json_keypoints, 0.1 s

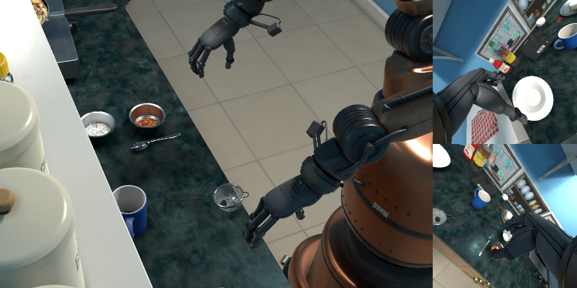R 493 -277 1100, 1 2 -100, 100 5 1, 57, tips 13 5 105, 18 73 106, 3 75 105, -10 76 102. L 588 164 1138, 0 0 -100, -100 0 0, 81, tips 13 10 103, 18 -89 104, 3 -89 105, -11 -90 102. Camera 963 610 1924, -33 -60 -73, -91 42 7
{"right": {"points": [491.7, -280.0, 1220.3, 454.7, -279.0, 1099.8, 531.6, -275.2, 1100.8], "thumb": [12.6, 4.5, 104.7], "index": [17.7, 73.0, 105.8], "middle": [3.3, 75.2, 105.4], "ring": [-10.5, 75.9, 102.3]}, "left": {"points": [587.9, 163.8, 1257.9, 537.6, 163.8, 1137.9, 638.2, 163.8, 1137.8], "thumb": [12.6, 10.3, 103.3], "index": [17.8, -89.0, 104.3], "middle": [3.4, -89.5, 105.3], "ring": [-10.6, -90.1, 102.1]}}

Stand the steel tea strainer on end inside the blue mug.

{"right": {"points": [508.4, -254.0, 1187.4, 486.3, -247.9, 1066.2, 542.3, -238.8, 1069.8], "thumb": [12.6, 16.5, 104.7], "index": [17.7, 63.0, 105.8], "middle": [3.3, 63.2, 105.4], "ring": [-10.5, 63.9, 102.3]}, "left": {"points": [588.0, 163.7, 1257.9, 537.6, 163.7, 1137.9, 638.2, 163.7, 1137.9]}}
